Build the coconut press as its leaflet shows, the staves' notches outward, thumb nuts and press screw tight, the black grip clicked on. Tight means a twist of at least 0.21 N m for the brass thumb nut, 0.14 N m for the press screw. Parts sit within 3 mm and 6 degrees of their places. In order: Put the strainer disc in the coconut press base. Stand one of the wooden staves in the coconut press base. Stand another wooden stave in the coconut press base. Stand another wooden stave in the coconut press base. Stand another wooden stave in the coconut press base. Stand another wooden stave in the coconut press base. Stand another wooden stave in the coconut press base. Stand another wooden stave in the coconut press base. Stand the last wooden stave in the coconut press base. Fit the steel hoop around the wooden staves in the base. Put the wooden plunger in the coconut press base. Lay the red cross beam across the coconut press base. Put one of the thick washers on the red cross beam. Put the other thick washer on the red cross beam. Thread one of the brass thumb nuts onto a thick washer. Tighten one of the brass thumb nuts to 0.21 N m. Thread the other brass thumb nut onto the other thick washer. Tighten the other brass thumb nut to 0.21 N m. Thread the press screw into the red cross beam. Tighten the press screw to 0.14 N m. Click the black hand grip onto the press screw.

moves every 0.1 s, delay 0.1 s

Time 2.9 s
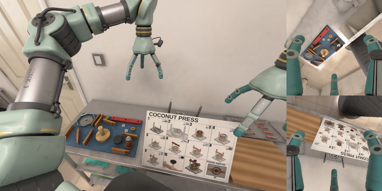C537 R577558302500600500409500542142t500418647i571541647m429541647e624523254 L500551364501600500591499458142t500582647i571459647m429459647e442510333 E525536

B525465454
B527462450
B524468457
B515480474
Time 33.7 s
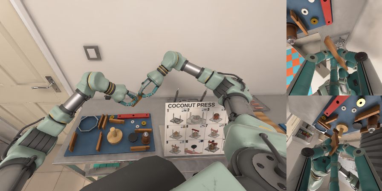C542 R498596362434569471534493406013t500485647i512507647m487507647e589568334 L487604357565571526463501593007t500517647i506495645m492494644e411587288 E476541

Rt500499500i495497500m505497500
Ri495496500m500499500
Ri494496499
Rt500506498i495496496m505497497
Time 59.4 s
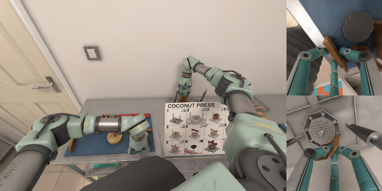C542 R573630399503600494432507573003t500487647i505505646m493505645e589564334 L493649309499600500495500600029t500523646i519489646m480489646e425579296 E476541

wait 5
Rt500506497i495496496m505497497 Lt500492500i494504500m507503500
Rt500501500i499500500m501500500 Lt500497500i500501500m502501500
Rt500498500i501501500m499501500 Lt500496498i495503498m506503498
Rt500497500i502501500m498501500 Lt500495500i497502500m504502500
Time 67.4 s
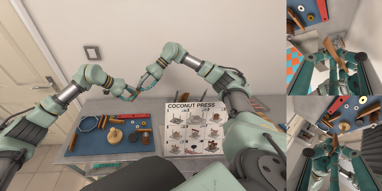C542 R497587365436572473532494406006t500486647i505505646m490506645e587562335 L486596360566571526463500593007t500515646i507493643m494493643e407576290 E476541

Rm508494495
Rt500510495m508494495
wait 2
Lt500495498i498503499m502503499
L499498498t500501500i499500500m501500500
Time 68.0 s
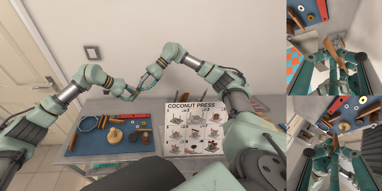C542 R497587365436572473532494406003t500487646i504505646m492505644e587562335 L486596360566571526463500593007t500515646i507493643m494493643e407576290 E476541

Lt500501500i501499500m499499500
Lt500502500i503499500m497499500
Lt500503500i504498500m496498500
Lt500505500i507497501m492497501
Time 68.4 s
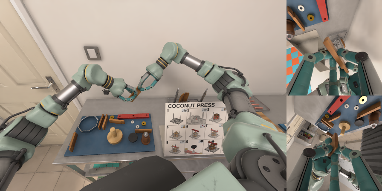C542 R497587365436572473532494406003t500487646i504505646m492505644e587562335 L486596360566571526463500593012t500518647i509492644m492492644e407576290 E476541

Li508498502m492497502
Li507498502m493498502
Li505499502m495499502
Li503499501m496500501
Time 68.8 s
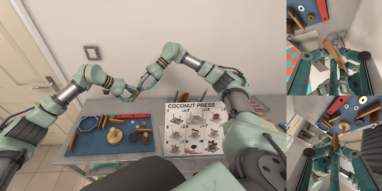C542 R497587365436572473532494406003t500487646i504505646m492505644e587562335 L486596360566571526463500593026t500522647i517489646m483489646e407576290 E476541

L499498498i502500501
hold
R505493500499501499500 L493493495
R515485504499502498500 L483487492500501501500
R528480509495508493500 L470493490500504508500
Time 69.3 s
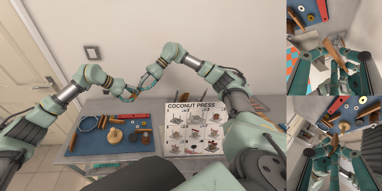C542 R497587365436572473532493405003t500487646i504505646m492505644e587561335 L485595359566571526463500593029t500523647i519489647m480489646e405575290 E476541

R539481513490517485500 L459512489500510519500e487479497
R546485514485527478500 L453534490500515528500e493476501
R549487515484532474500 L451547492499518533500
R550488515485535474500 L451552493497519534500
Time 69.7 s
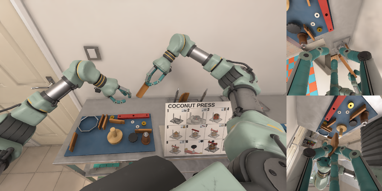C542 R511581370444579477508477403003t500487646i504505646m492505644e592553334 L471601356551584520475493597029t500523647i519489647m480489646e401567289 E476541

R549489515487535474500 L452554494495520533500
R548489515489537475500 L457556494494520531500
R548488515490537476500 L466559494493518527500
R548488515492539477500 L478557495494515522500
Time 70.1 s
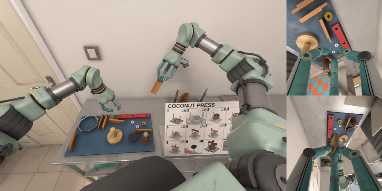C542 R529578376461591484459467415003t500487646i504505646m492505644e594545331 L454622354518598506502493600029t500523647i520489647m480489646e405563292 E476541

R547489516494539478500 L489551496495511515500
R547489516497540478500 L496536497497507509500
R547488516499540479500 L499519498
R548490516501541480500t500511495i492491494
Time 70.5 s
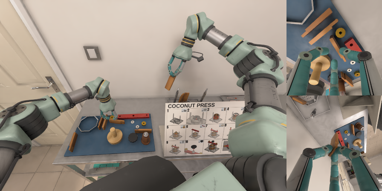C542 R547575382480597491418478448003t500487646i504505646m492505644e594538329 L449638353501600499515501599029t500523647i520489647m480489646e412567294 E476541

R548495515502541481500
R544512514503537483500
R534534511504529487500
R522556506503518491500
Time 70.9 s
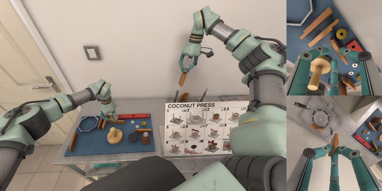C542 R564576388499600498400499492003t500487647i504505646m492505644e596537329 L449639354500600499516501599029t500523647i520489647m480489646e412567295 E476541

R511569501502509496500
R504574498501503498500
R500575498
R499569499
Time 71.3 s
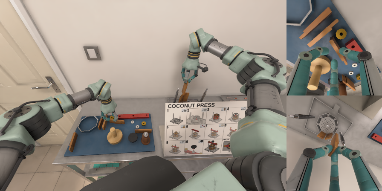C542 R568600389505600499400505504003t500487647i504505646m492505644e600551327 L449639354500600499516501599029t500523647i520489647m480489646e412567294 E476541

R499560499
R500543499
R500523499
hold
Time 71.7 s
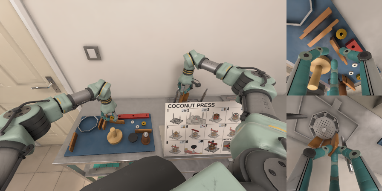C542 R568620389505600499400505504003t500487647i504505646m492505644e600559327 L449639354501600499516501599029t500523647i520489647m480489646e412567294 E476541

R499499498
hold
hold
R499499498501500500500 L500500498
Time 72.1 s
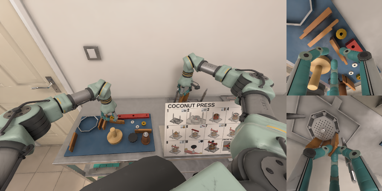C542 R568621389505600500400505504003t500487647i504505646m492505644e600560327 L449639354501600499516501599029t500523647i520489647m480489646e412567294 E476541

R499501497502499500500 L500502499
R499502497 L500505499501500501500
R499503497 L499505499
R499504498 L499505499
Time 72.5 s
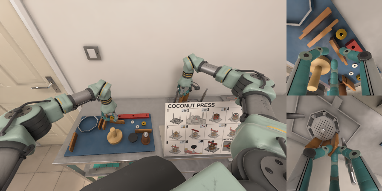C542 R568622389504600501400504503003t500487647i504505646m492505644e601560327 L450641354500600500516500599029t500523647i520489647m480489646e413568295 E476541

R499505498 L499505499
R499505498 L499506499
R499504498 L499506499
R500504498 L499505498
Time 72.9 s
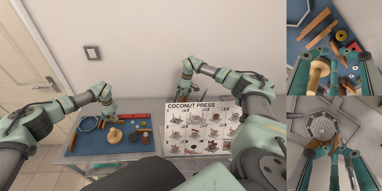C542 R568625389505600501400504503003t500487647i504505646m492505644e601561327 L449643354500600500516500599029t500523647i520489647m480489646e413570295 E476541

R500504498 L500505498
R500505498 L500505498
R499505498t500511494i493492494 L500505498
R499506498 L499505498
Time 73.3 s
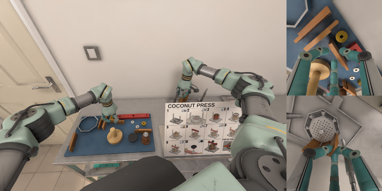C542 R568627389505600501400504503003t500487647i504505646m492505644e601562327 L449645354500600500516500599029t500523647i520489647m480489646e414571294 E476541

R499505498 L500505498
R499504498 L499505498
L500505498
L499504498
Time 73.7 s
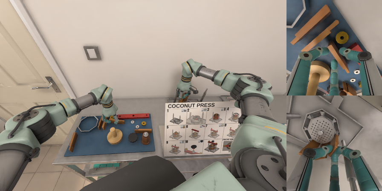C542 R568629389505600501400504503003t500487646i505505645m493505644e601563327 L449648354500600500516500599029t500523647i520489647m480489646e414573294 E476541

hold
hold
hold
Rt500508496i495494497m506496497 Lt500496500i496502500m503502500
Rt500503499i498498499m502499499 Lt500489500i491505500m509505500
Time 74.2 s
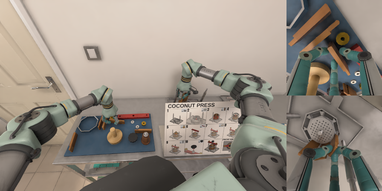C542 R568629389504600501400504503003t500487646i505505646m493505644e601563327 L449649354500600500516500599029t500522647i519489647m480489646e414573294 E476541

Rt500499500i501500500m499500500 Lt500497499i495503498m504502499
Rt500498500i502501500m498501500 Lt500498500i497502500m502501500
Rt500497500i503501500m497501500 Lt500497499i498502499m501501499
Rt500496500i504502500m496502500 Lt500493498i493504497m506504497
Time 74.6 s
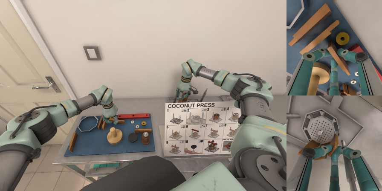C542 R568629389504600501400504503008t500485647i506506646m491507645e601563327 L449649354500600500516500599017t500517647i514492647m485491646e414573294 E476541

Rt500494500i510504500m494503501 Lt500490496i489507494m511507495
Rt500497500m494503502 Lt500489495i489508493m512507494
Ri507502501 Li492507495m508506496
Rm497501501 Li496506497m503506497
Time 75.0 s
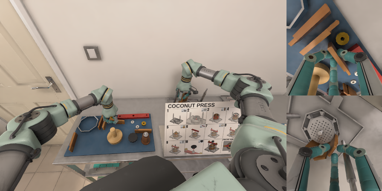C542 R568629389504600501400504503022t500480647i516510646m484510646e601563327 L449649354500600500516500599007t500515647i506493643m493493644e414573294 E476541

R500496498 L500496498i495506496m505506496
R499483498i501500500 L500485498
R498466498m499500500 L502472498501498498500
R497447498 L512458499503494491500
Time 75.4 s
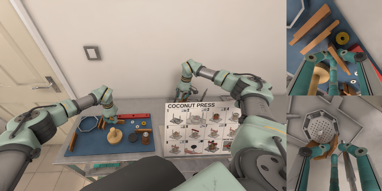C542 R568627389504600501400504503024t500480647i517510647m483510647e601561326 L449646354500600500516500599007t500515647i506493643m493493644e413571294 E476541

R496435497500499500500 L523450500506488483500
R491429495499495501500 L533446502507484477500e482499492
R485429494498488504500 L537445503507482473500
R474437491497478508500 L539446504505482471500
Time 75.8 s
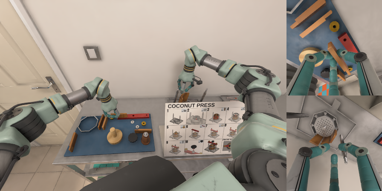C542 R565602388503600501400503498024t500480647i517510647m482510647e601551327 L460627355523597509498491600007t500515647i506493643m493493643e406568292 E476541

R465449488496469512500 L539447505504482470500
R459465484496463515500 L540447505502482470500
R458478483497460517500 L540449504502483470500
R456487483500459519500 L536453503501486473500
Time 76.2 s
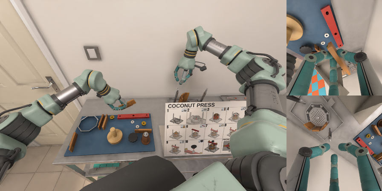C542 R554589384490599496407489464024t500480647i517510647m482510647e598545329 L473611358549585519476492597007t500515647i506493643m493493643e404573289 E476541

R455490484502460520500 L529461502500489478500
R455491483504461521500 L518475501500494486500
R456491483505462521500
R457491482507462522500
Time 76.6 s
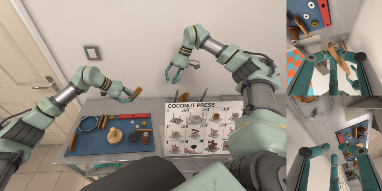C542 R538585379470595488440472425024t500480647i517510647m482510647e595548331 L483598359565572526463500593007t500515647i506493643m493493643e405577289 E476541

R457492482509463522500 L499498499500500499500
R456493483511464523500
R455494483513465524500
R455494483515466525500 L500499498
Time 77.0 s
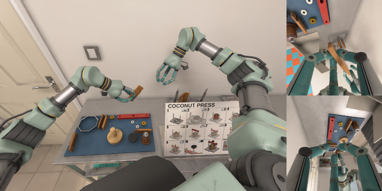C542 R522583374453586481487472405024t500480647i517510647m482510647e593552332 L483598359566571526463500593007t500515647i506493643m493493643e405577289 E476541

R456494483516468525500
R461494485515473523500
R468494488513478520500
R480496492509486513500
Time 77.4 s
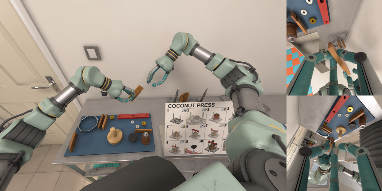C542 R507581369438574475528492404024t500480647i517510647m482510647e590557334 L484598359566571526463500593007t500515647i506493643m493493643e405577289 E476541

hold
R497498497
hold
hold
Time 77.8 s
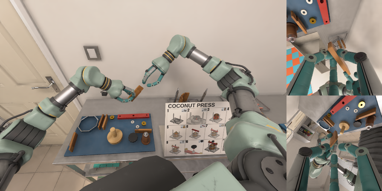C542 R504580367434571474537500407024t500480647i517510647m482510647e590559334 L484598359566571526463500593007t500515647i506493643m493493643e405577289 E476541

R494506496496503499500
R487513494493505498500
R482519492493505498500
R482517492496503499500
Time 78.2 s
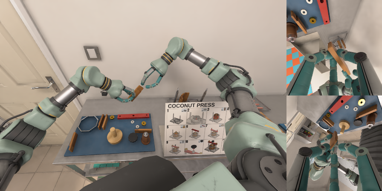C542 R500584366434570472533494406024t500480647i517510647m482510647e588561335 L484598359566571526463500593007t500515647i506493643m493493643e405577289 E476541

R488511494498502499500
hold
hold
hold
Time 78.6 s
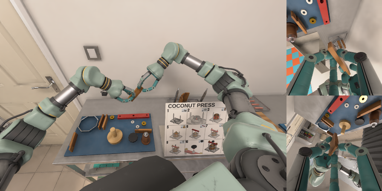C542 R497587365434570472531492405024t500480647i517510647m482510647e587563335 L484598359566571526463500593007t500515647i506493643m493493643e405577289 E476541

Rt500505500i496498500m504498500
Rt500506500
Rt500506500i496498500m504498500
Rt500506500i496497500m504497500
Rt500506500i496497500m504497500
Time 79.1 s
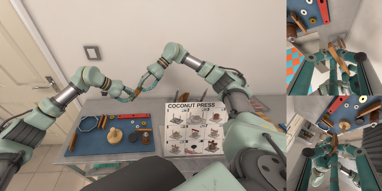C542 R497587365434570472531492405014t500486647i514508647m486508647e587563335 L484598359566571526463500593007t500515647i506493643m493493643e405577289 E476541

Rt500501500i498499500m505497500
Rt500500499i500500499m505497500
Rt500505498i497497498m503498498
Rt500510496i492495496m505496496
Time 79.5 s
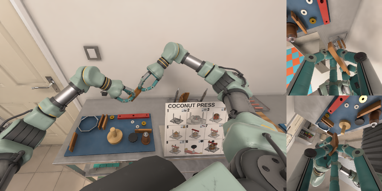C542 R497587365434570472531492405010t500486648i512507647m490507648e587563335 L484598359566571526463500593007t500515647i506493643m493493643e405577289 E476541

Rt500514494i488492494m509493493
Ri488492493m511492493
Ri492492495m509492494
Lt500492497i496505498m504504498
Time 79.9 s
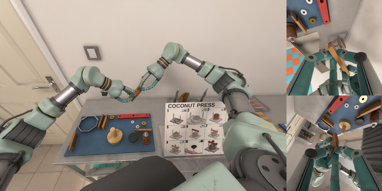C542 R497587365434570472531492405004t500489647i506507645m493507645e587563335 L484598359566571526463500593007t500515646i506493643m493493643e405577289 E476541

Lt500497499i499502499m501501499
Lt500501500i501500500m499500500
L499498498t500502500i502499500m498499500
R501497498t500512494i494491495m507491495 L498496497t500503500i503499500m497499500
R509491502 L492490493500500502500t500504499i504498500m496498500
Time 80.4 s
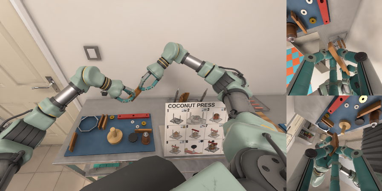C542 R497587365434570472531492405004t500489647i506507645m493507645e587563335 L484598359566571526463500593011t500518647i508492644m492492644e405577289 E476541

R520484505499502497500 L489487486500502505500t500505499i508497501m492497501
R538486509497507491500 L501502476499505514500t500504500i509498502m492498502
R552494510495513483500 L519523468498509523500i508498502m493499502
R563501511494518479500 L534539464496512530500i505499502m496499502
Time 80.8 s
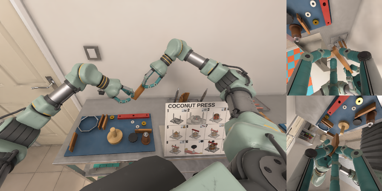C542 R506584368437573474527488404004t500489647i506506645m494506645e592558333 L482597354559577524466497594025t500523646i516489645m484489645e404572290 E476541

R567504511494520477500 L540544465495514532500
R567505511495522477500i495491495m506491495 L539547466494515532500m498499501e555482525
R565506510496522476500 L536550469493515531500m499500500
R564506510497523477500 L529555473493514528500
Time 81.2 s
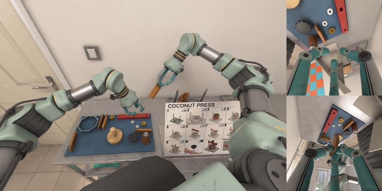C542 R529586372453586481498478403003t500488647i506506645m494506645e599552328 L494614342529595511484493599029t500523647i519489647m481488647e421565298 E476541

R564507510498524477500 L521558479493512524500
R565512509500525478500 L512554487495509517500
R563519508501526478500 L505544493496506511500
R556531507503526479500t500513493i495491496m505491495 L501526497
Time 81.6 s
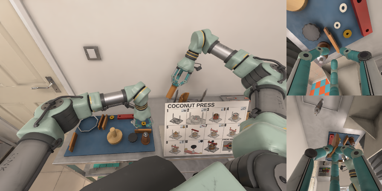C542 R553590376473596490464480409003t500488647i506506645m494506645e606549323 L500634335503600501499499600029t500523647i519489647m480489646e437568301 E476541

R546542506504526480500 L500511498499501502500
R533554504505523482500
R522559502505520485500
R512555500504515489500
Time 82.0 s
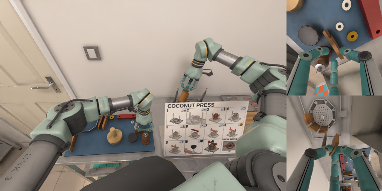C542 R569606379495600499435496424003t500488647i506506645m493506645e609554319 L501639335500600500501500600029t500523647i519489647m480489646e439569301 E476541

R505544499503511493500t500514493i496491496m504491496
R501526499502506496500
hold
hold
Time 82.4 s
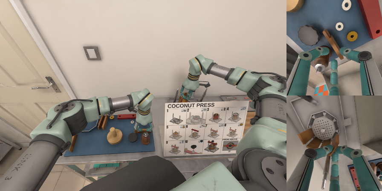C542 R572621379503600502426504433003t500488647i506506645m493506645e609559319 L501639335500600500501500600029t500523647i519489647m480489646e439569301 E476541

hold
hold
Ri497490496m503491496
L499500499
R499497499
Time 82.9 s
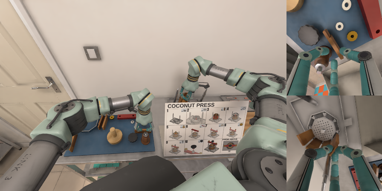C542 R572621379504600502426504433003t500488648i507506645m493506645e609559319 L501639335500600500501500600029t500523647i519489647m480489646e439569301 E476541

hold
hold
hold
R499499498501500500500
R498500498502500498500 L500501498
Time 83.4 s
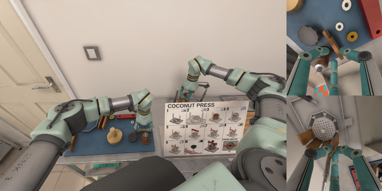C542 R572621380504600502426504433003t500488648i507506645m493506645e609559319 L501639335500600500501500600029t500523647i519489647m480489646e439570301 E476541

R498502497503501497500 L500503498
R498504497 L500505498
R499505498t500515492i498490497m502491497 L499505499
R499505498500500499500 L499505499
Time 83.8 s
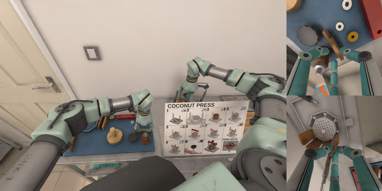C542 R571622379506600505426508433003t500488648i507506645m493506645e609559319 L501641335500600500501500600029t500523647i519489647m480489646e440571301 E476541

R499505498 L499505499
R499505498 L500506499
R500505498 L500506498
R500505498 L500506498
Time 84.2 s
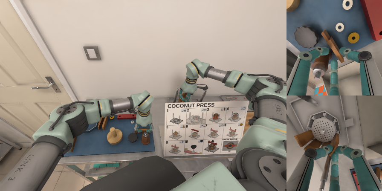C542 R571625379507600505426508433004t500488647i507506645m493506645e609560320 L501643336500600500501500600029t500523647i519489647m480489646e440572300 E476541

R500505498 L499505498
R500505498 L499505499
R500504498 L499505499
R499504498 L499505499
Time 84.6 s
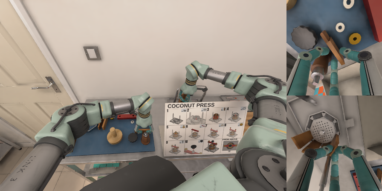C542 R571627379507600505426508433004t500488647i507506645m493506645e609561319 L501646336500600500501500600029t500523647i519489647m480489646e440574300 E476541

R499504498 L499505499
Re498499502 L500505498
L500505498
L500503498
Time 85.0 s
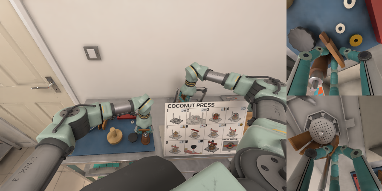C542 R571628379507600505426508433004t500488647i507506645m493506645e609560320 L501648336500600500501500600029t500523647i519489647m480489646e441575300 E476541

hold
hold
hold
Rt500508496i499495498m501496498 Lt500491500i493504500m507504500
Rt500501500i499500500m501500500 Lt500498499i498501499m502501499
